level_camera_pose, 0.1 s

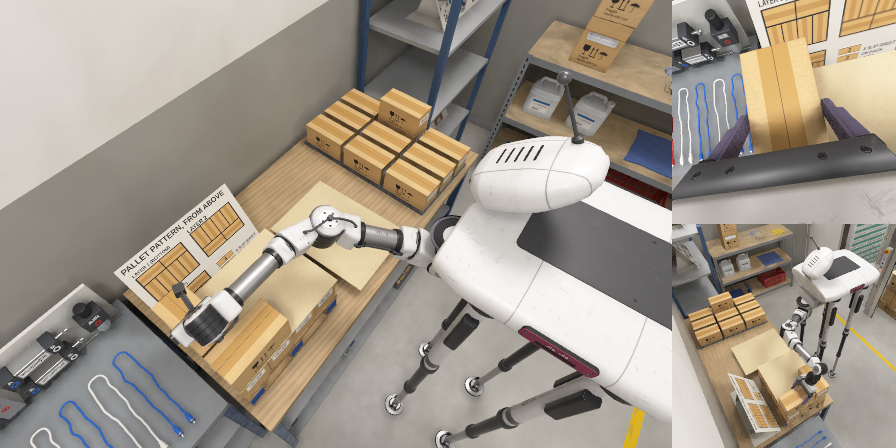R -362 917 336, -46 81 36, 61 0 80, 99. Base. Camera 2081, 0 83 56, 100 0 0
R410729334454581536561500580099 B500500500

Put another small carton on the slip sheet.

R410725334454581536561500580099
